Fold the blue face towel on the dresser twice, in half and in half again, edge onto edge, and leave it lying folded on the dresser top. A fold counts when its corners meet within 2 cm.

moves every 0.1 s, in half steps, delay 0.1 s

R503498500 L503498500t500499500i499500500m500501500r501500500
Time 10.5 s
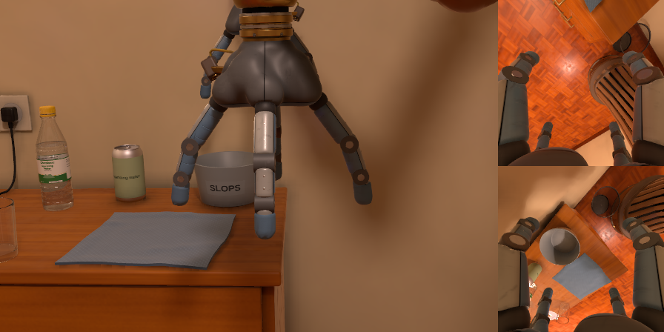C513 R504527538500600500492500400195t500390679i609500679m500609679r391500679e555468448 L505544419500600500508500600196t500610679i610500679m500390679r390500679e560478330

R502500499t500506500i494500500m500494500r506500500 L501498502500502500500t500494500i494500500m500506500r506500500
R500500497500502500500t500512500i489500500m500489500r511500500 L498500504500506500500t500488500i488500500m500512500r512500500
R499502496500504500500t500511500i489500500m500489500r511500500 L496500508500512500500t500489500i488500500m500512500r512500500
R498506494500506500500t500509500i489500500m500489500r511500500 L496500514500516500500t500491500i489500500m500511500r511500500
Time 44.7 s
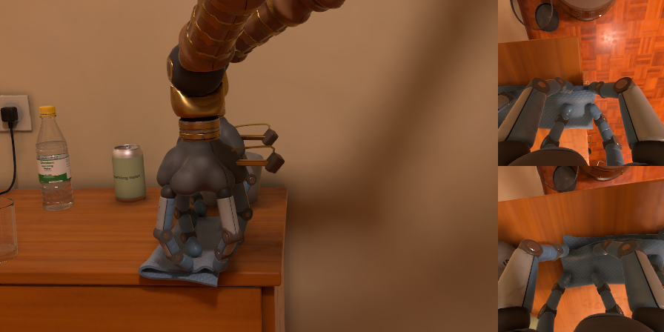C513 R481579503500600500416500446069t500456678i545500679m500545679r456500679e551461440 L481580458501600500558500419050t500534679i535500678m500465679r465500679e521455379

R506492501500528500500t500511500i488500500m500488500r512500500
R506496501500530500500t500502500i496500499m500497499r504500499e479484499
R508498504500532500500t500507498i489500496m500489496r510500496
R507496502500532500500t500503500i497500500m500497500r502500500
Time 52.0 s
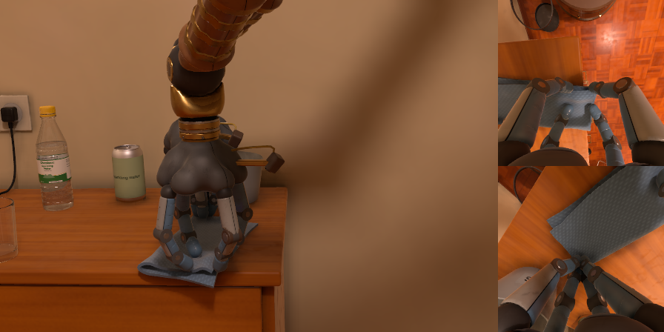C513 R476579512500600500400500509000t500489682i508500683m500510683r491499683e538454447 L481580458501600500558500419050t500534679i535500678m500465679r465500679e521455379

R506506498
R504506499
R504504502
hold
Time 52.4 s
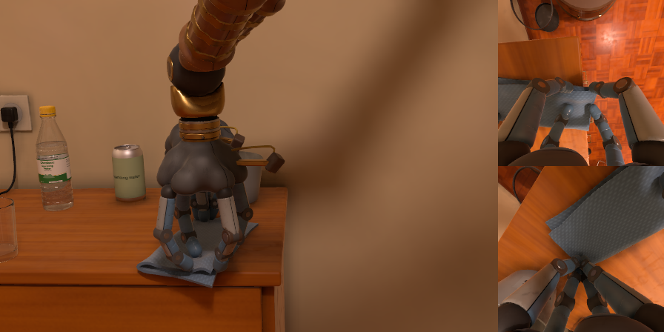C513 R476580512500600500400500509000t500490682i508500683m500510683r491499683e539455448 L481580458501600500558500419050t500534679i535500678m500465679r465500679e521455379

hold
R496498498500496500500 L503498497
R489498496500492500500 L502498496
R488500494500490500500 L502498496
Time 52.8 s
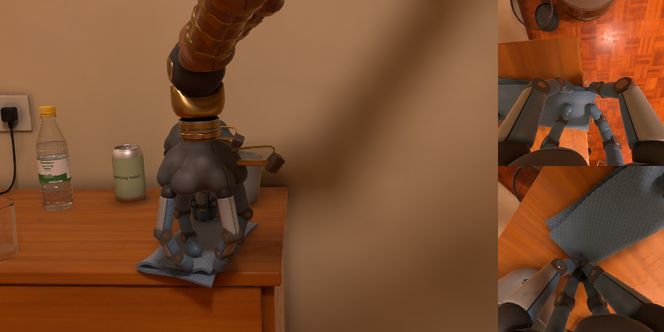C513 R475580511500600500400500506000t500489682i508500683m500510683r491499683e538455449 L481580458501600500558500419050t500534679i535500678m500465679r465500679e521455378

R488500494500490500500 L502498496
R486498496500492500500 L502498496
R486498496501492502500 L502498496
R488500494501490502500e489496514 L502498496
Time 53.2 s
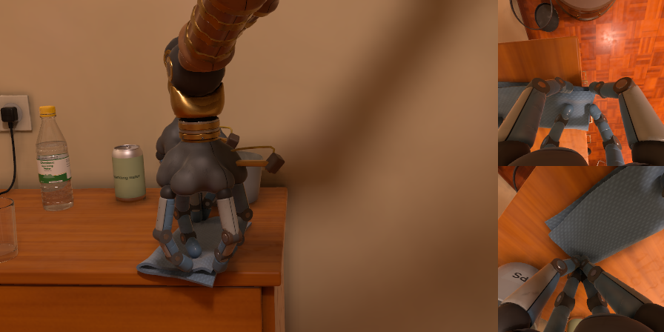C513 R472580511501600500400501500000t500489682i508500683m500510683r491499683e538455450 L481580457501600500558500419050t500534679i535500678m500465679r465500679e521455378

R488500494500490500500 L502498496
R485498494500492500500
R489498496500492500500t500522486i468500481m500468481 L502498496
R495488497t500511492i481500489m500480489r519501489
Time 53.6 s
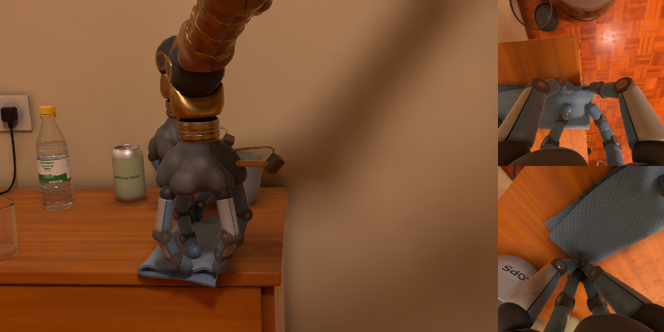C513 R469580510501600500400501493000t500489682i508500683m500509683r491499683e536454452 L481580457501600500558500419050t500534679i535500678m500465679r465500679e521455377

R503476497498496501500t500492496i506500496m500505496r494501496
R512468498500488503500t500480498i524501497m500523497r477502497
R520466499501478502500t500480499i525502496m500525496r475502496
R520478496500476500500t500484500i524501499m500523498r476501499
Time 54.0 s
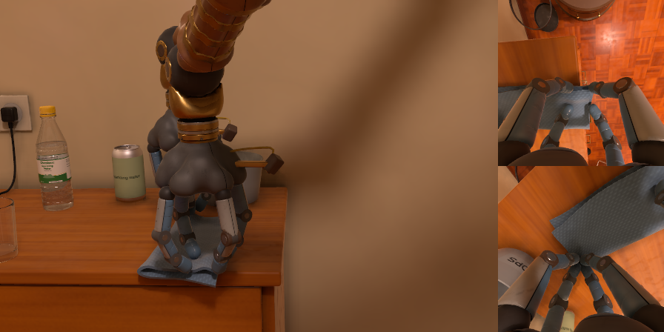C513 R469575510500600500401500485021t500477679i517499680m500517680r483500680e537453448 L481580457501600500558499419050t500534679i535500678m500465679r465500679e521455377

R519492498499480498500t500493499i512500499m500512499r488500499
R521498501502480499500
R526498500500476500500e514508491
R529498497500472500500i501500500e515508490
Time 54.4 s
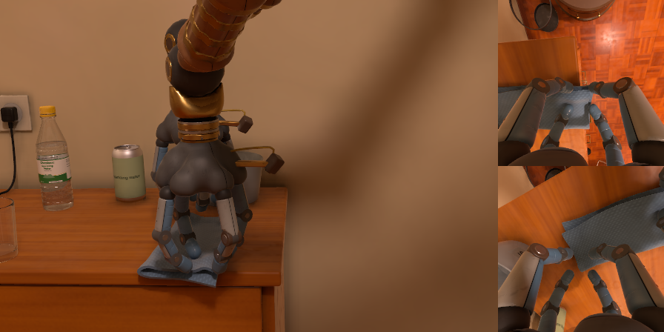C513 R475573509500600500406500465049t500465679i534500678m500534679r466500679e542455444 L481580457501600500558500419050t500534679i535500678m500465679r465500679e521455377

R530496496500470500500e518512490
R530496496500472500500
R529498497500474500500
R524498498500478500500
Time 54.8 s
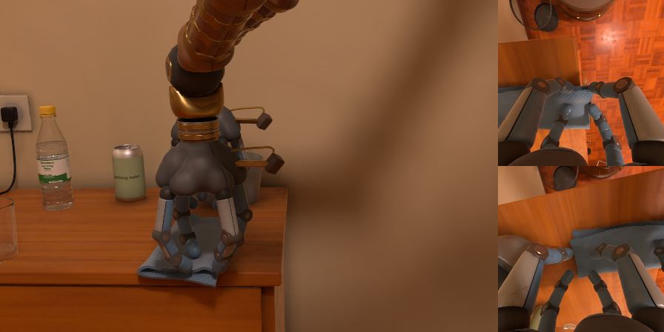C513 R480572509500600500414500448049t500465679i535500678m500535679r466500679e546458441 L481580457501600500558500419050t500534679i535500678m500465679r465500679e521455377

R517498499500484500500
R510498500499490498500
hold
R503498500500500500500
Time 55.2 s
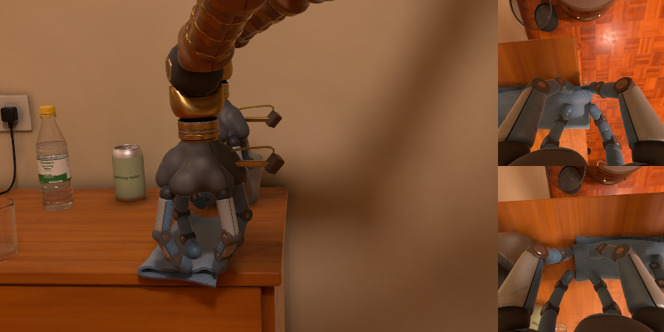C513 R483572509500600500421500439049t500465679i535500679m500535679r466500679e549460440 L481580457501600500558500419050t500534679i535500678m500465679r465500679e521455377

hold
R502498499
hold
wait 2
R501502502498500504500t500494500i506500500m500506500r494500500
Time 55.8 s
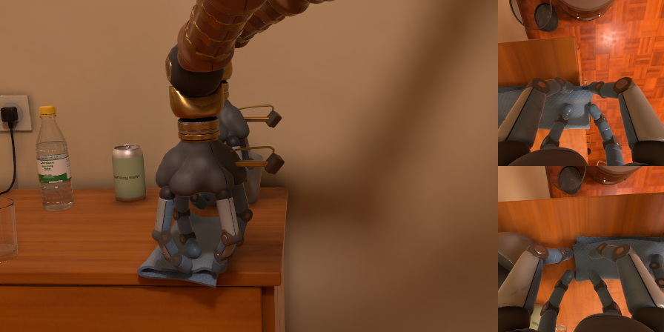C513 R483572508500600500421500439049t500465679i535500679m500535679r466500679e550460439 L481580457501600500558500419050t500534679i535500678m500465679r465500679e521455377

R500506503495498507500t500493500i507500500m500507500r493500500
R499510506494498508500
R498510507490496510500
R498512507489496512500
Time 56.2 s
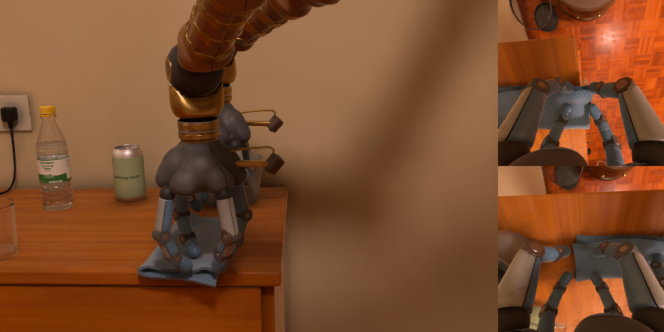C513 R482574509495600496421494438062t500459679i541500679m500541679r459500679e550461441 L481580457501600500558500419050t500534679i535500678m500465679r465500679e521455377

R499512508490498510500
R501508507492498509500e488502520
R500506503494498508500
R500512500497498505500
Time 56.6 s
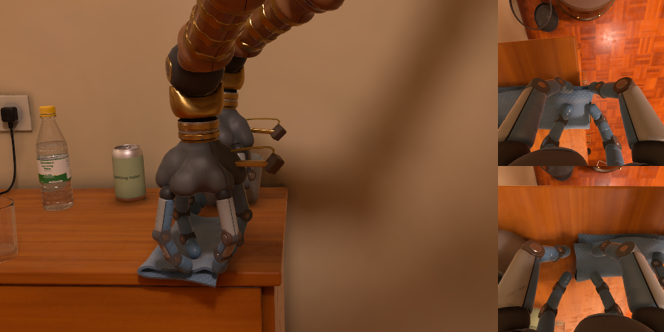C513 R481577511488599489424484437063t500458679i542500679m500541679r459500679e549462444 L481580457501600500558500419050t500534679i535500678m500465679r465500679e521455377

R503518500
R503514500
R502506499
R502502499
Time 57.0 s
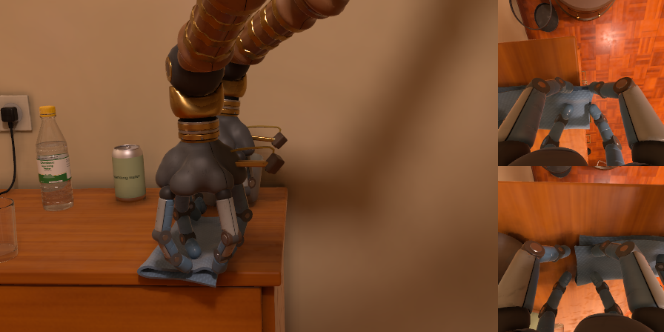C513 R481580511487598488424482437063t500458679i542500679m500541679r459500679e549463447 L481580457501600500558500419050t500534679i535500678m500465679r465500679e521455377

hold
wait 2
R502498496497500500500t500501500i499500500m500498500r501500500
R503498495496502501500t500505499i493500498m500492498r507500498
R505498496t500504500i496500500m500496500r504500500
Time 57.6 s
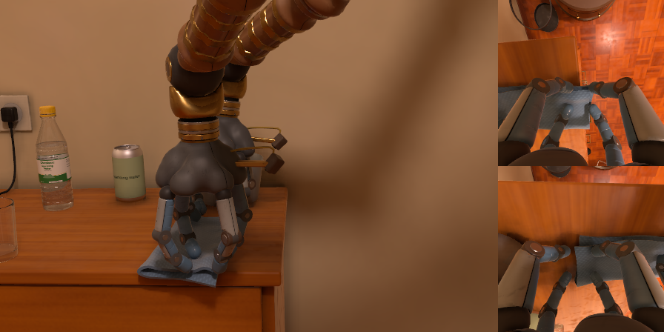C513 R481580511487598487424482437063t500459679i541500679m500541679r459500679e549464447 L481580457501600500558500419050t500534679i535500678m500465679r465500679e521455377

R505498496498500501500t500504498i495500498m500495498r506500498
R506498495t500500501i501500501m500501501r499500501
R506498495504500499500t500501501i500500501r499500501
R503494495512500498500t500503499i496500499m500496499r504500499
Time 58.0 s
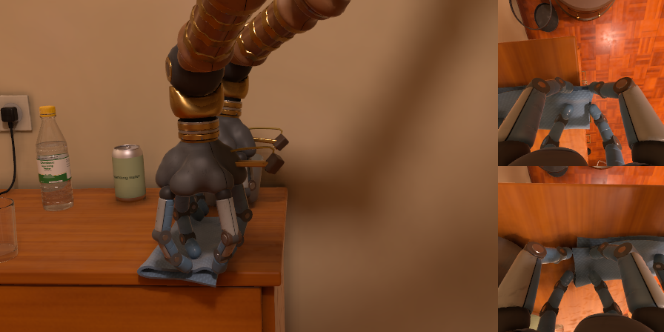C513 R481580510486598486424481438054t500463678i537500678m500536678r464500678e550464446 L481580457501600500558500419050t500534679i535500678m500465679r465500679e521455377

R504492492519500498500t500501500i500500501m500499501r500500501
R504492492523500499500t500503501i497500501m500497501r504500501e522498464
R504494492526500500500t500503500i496500499m500496499r504500499e523498465
R502492490524500498500t500501500i499500500m500498500r501500500
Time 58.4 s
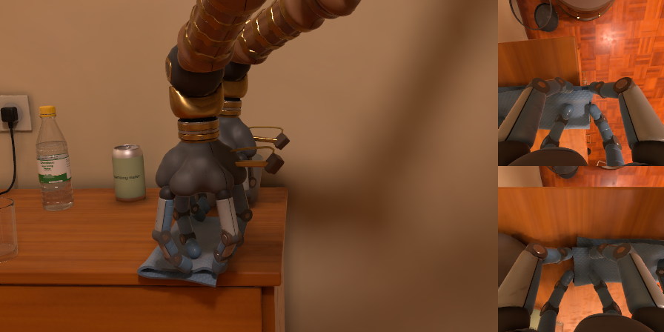C513 R482579509487599498424489436051t500465679i536500679m500535679r464500679e554464440 L481580457501600500558500419050t500534679i535500678m500465679r465500679e521455377

R504490492520500499500t500505500i496500500m500495500r505500500
R505492493514500499500r503500501
R506492492512500498500m500496500
R506492492507500499500t500504500i496500500m500496500r505500500
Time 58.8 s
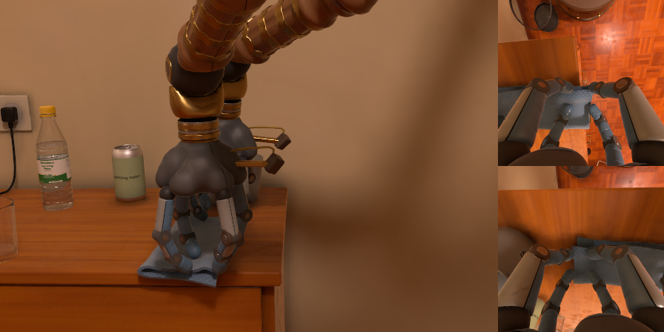C513 R482578508489598514424500435040t500470679i531500679m500530679r470500679e560464433 L481580457501600500558500419050t500534679i535500678m500465679r465500679e521455377

R506494492504500499500t500505500i495500500m500495500r505500500
R505498493t500505500m500495500r505500500
R505502493500500500500t500505500i495500500m500495500r505500500
R505504496491500502500i495500500r504500500
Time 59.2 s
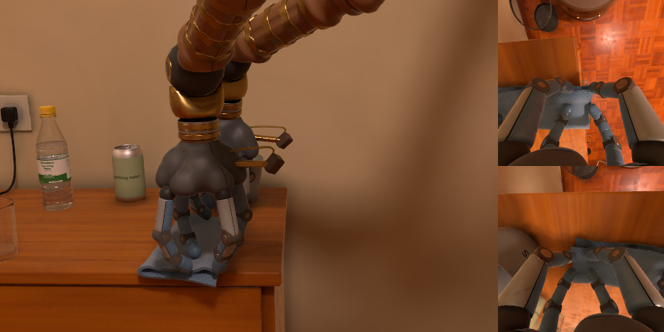C513 R483577506489598516424502435031t500475679i527500679m500526679r474500679e561464431 L481580457501600500558500419050t500534679i535500678m500465679r465500679e521455377

R504504499484500503500t500502499i498500499m500498499r503500499
R503502500487500500500t500506497i493500496m500492496r508500496
Rt500501500i498500500m500499500r501500500
Rt500499501
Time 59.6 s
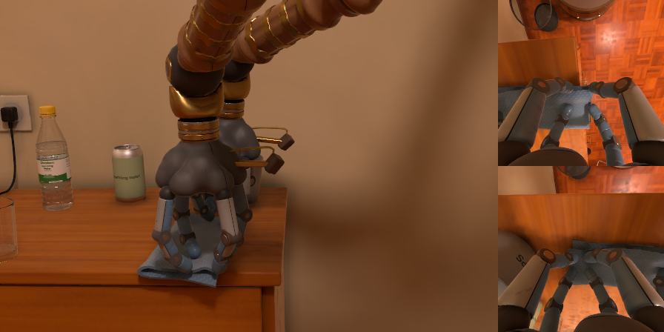C513 R483578506489599509424497435019t500481677i521500677m500520677r481500677e559464433 L481580457501600500558500419050t500534679i535500678m500465679r465500679e521455377

hold
hold
hold
R503496503497500500500t500494500i506500500m500506500r494500500
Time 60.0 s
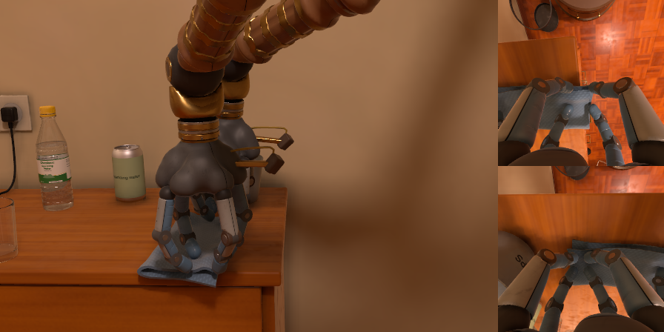C513 R483578506489599509424497435023t500479679i522500679m500521679r479500679e559464433 L481580457501600500558500419050t500534679i535500678m500465679r465500679e521455377

R501496507493500501500t500489500i511500500m500512500r488500500
R498496510491500502500t500484500i516500500m500516500r484500500
R497496513488500502500i513500500m500513500r486500500e472494523
R497494513486500501500t500493500
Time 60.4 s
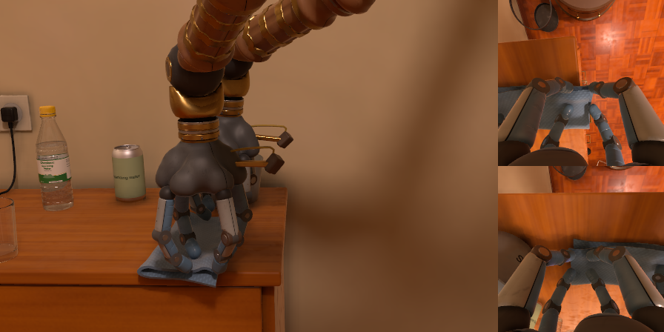C513 R483578507488599504424494435043t500468679i531500678m500531678r469500678e558464435 L481580457501600500558500419050t500534679i535500678m500465679r465500679e521455377

R496494514486500501500
R496494514488498502500
R499494511488498502500
R499494508488500502500
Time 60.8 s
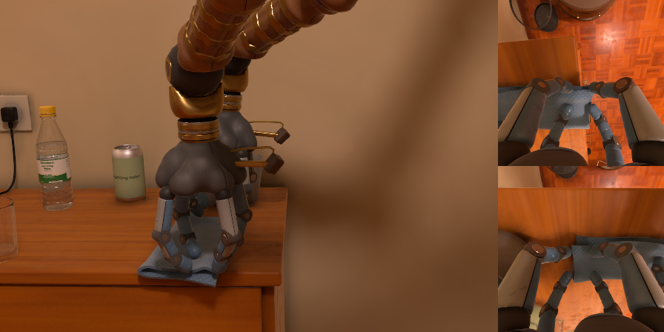C513 R482577509487599495424487436057t500461679i539500678m500538678r461500679e552463441 L481580457501600500558500419050t500534679i535500678m500465679r465500679e521455377

R498498507493500501500
R500508503493500501500
R501518502
R503518500
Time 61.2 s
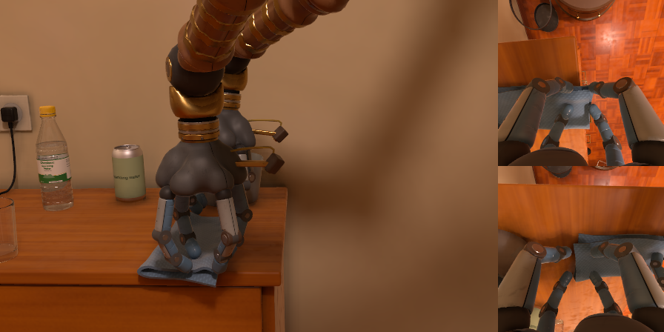C513 R481578511487598487424482437058t500461679i539500678m500539678r461500679e549463446 L481580457501600500558500419050t500534679i535500678m500465679r465500679e521455377

R503510497t500502500i498500500m500498500r502500500
R505504496498500501500t500502499i497500499m500497499r503500499
R506500495t500506498i491500497m500491497r509500497
R508500494497500500500t500504500i497500500m500497500r503500500
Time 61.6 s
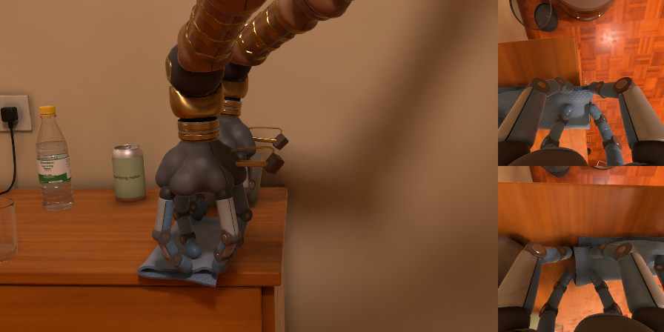C513 R481580510486598487425481437054t500463678i537500678m500537678r463500678e550464447 L481580457501600500558500419050t500534679i535500678m500465679r465500679e521455377

R506500492497500500500i498500501m500498501r502500501
Rt500498501i503500502m500503502r497500502
Rt500505498i492500497m500492497r508500497
Rt500511495i484500493m500483493r517500493
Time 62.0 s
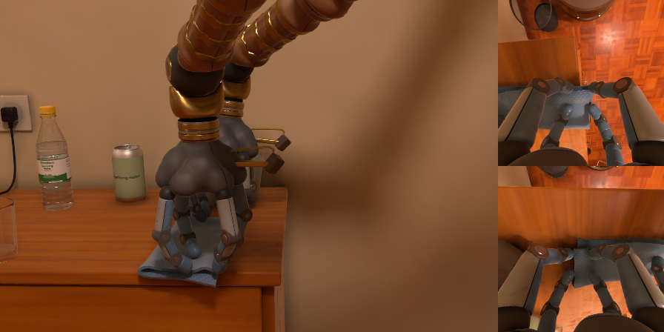C513 R482581509486598485425480437049t500466679i534500678m500534678r465500679e550464447 L481580457501600500558500419050t500534679i535500678m500465679r465500679e521455377

Rt500515493i479500490m500479490r521500490
Rt500510495i485500493m500485493r515500493
Rt500503500i495500499m500496499r505500499
Rt500497503i505500504m500505504r495500504
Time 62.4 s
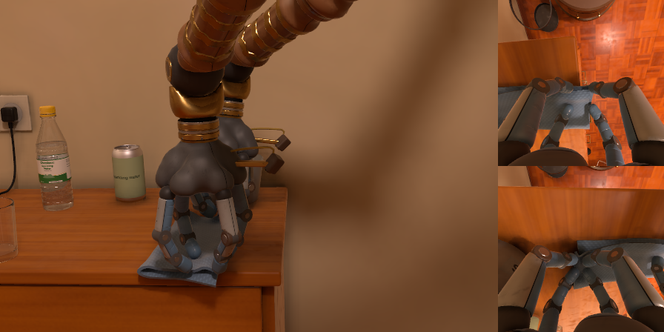C513 R482581509486598485425480437014t500480672i515500669m500514669r485500669e550464447 L481580457501600500558500419050t500534679i535500678m500465679r465500679e521455377

Ri507500505m500507505r493500505
Rt500497502i506500504m500506504r494500504
Rt500492504i512500506m500512506r488500506
Rt500490504i513500505m500513505r488500505
